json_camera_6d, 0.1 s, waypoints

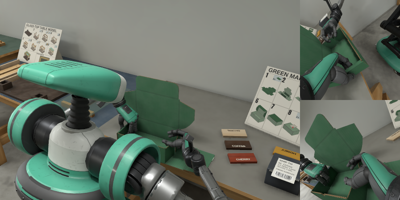R 76 160 1268, -79 -5 61, 55 -50 67, 33, tips 15 23 124, 24 70 126, 6 70 125, -10 41 66, -22 39 59. L -107 151 1365, -11 84 53, -86 -35 38, 5, tips 15 -35 125, 23 -54 124, 6 -55 122, -10 -44 56, -22 -42 51. Base. Camera 1629, -2 -88 -48
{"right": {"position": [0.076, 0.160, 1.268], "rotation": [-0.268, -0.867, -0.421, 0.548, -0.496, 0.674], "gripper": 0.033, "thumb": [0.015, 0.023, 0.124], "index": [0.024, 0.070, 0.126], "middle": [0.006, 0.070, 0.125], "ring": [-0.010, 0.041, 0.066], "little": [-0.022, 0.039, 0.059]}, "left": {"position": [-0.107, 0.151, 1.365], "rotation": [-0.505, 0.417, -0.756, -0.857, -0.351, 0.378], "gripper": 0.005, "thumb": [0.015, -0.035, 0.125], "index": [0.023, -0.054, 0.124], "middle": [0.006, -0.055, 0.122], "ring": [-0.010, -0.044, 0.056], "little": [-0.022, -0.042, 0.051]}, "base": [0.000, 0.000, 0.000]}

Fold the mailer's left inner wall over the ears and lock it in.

{"right": {"position": [0.076, 0.166, 1.273], "rotation": [-0.259, -0.868, -0.424, 0.553, -0.493, 0.672], "gripper": 0.035, "thumb": [0.008, 0.021, 0.123], "index": [0.024, 0.069, 0.126], "middle": [0.005, 0.070, 0.125], "ring": [-0.010, 0.040, 0.067], "little": [-0.021, 0.039, 0.058]}, "left": {"position": [-0.109, 0.145, 1.366], "rotation": [-0.490, 0.414, -0.767, -0.870, -0.281, 0.404], "gripper": 0.000, "thumb": [0.016, -0.053, 0.119], "index": [0.022, -0.052, 0.122], "middle": [0.007, -0.055, 0.122], "ring": [-0.010, -0.043, 0.056], "little": [-0.022, -0.041, 0.051]}, "base": [0.000, 0.000, 0.001]}
